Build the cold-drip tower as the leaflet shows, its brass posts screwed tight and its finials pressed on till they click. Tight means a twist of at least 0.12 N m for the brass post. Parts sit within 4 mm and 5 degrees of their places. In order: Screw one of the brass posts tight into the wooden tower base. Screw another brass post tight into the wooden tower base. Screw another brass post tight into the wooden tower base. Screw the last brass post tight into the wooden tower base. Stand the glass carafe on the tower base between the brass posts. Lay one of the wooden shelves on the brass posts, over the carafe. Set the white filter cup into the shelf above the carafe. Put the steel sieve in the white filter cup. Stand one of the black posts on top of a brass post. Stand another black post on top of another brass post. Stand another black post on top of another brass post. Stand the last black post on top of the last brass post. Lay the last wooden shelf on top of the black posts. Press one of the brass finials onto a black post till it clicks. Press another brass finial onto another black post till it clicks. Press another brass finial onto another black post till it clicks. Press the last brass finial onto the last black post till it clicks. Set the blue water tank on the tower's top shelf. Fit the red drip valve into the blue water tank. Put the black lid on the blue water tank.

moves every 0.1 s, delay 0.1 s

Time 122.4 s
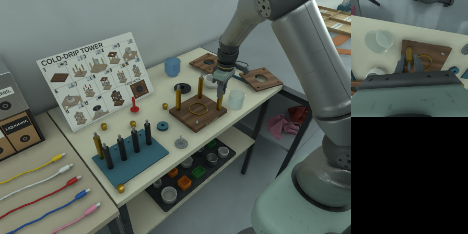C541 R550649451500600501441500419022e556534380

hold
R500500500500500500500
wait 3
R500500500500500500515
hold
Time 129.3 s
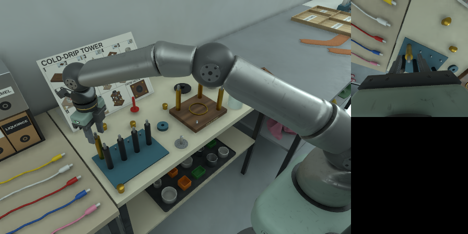C541 R437647387500600500532500595042e523568369

R499512500
R499506500
hold
hold
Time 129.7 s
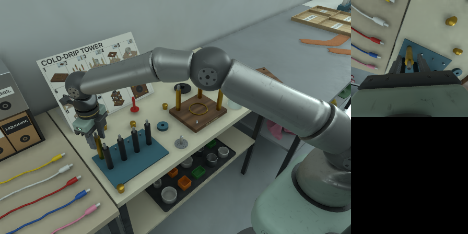C541 R437652386500600500532500595042e522570369

R500500500500500500468
hold
hold
hold
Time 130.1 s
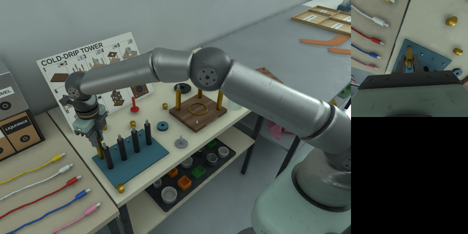C541 R437652386500600500532500595021e522570369

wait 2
R500490500
R502480501
R509472509500502500500
R516470520500504500500
